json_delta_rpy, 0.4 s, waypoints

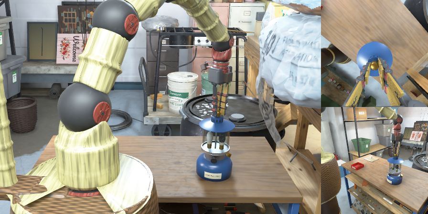R 613 -362 284, 0 0 -100, 78 -63 0, 23. Camera -780 -264 810, 93 9 -35, 10 -100 1

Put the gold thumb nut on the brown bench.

{"arm": {"position": {"x": -0.2, "y": 0.2, "z": -0.1}, "rotation": {"roll": 0.1, "pitch": -0.2, "yaw": 49.8}, "grip": 0.12}}
